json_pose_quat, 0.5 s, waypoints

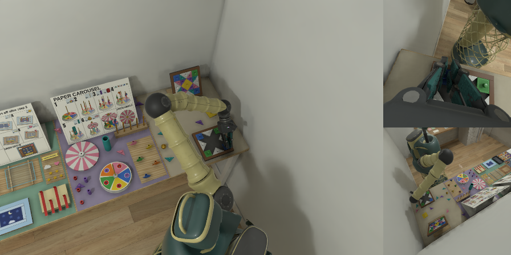R 167 -615 865, -48 38 -79, 62 79 0, 10. Base. Camera 63 311 2452, 18 -49 -85, -87 -49 10
{"arm": {"position": [0.167, -0.615, 0.865], "rotation": [0.308, -0.308, -0.894, -0.107], "gripper": 0.010}, "base": [0.000, 0.000, 0.000]}

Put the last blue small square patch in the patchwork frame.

{"arm": {"position": [0.168, -0.616, 0.860], "rotation": [0.308, -0.304, -0.895, -0.106], "gripper": 0.000}}
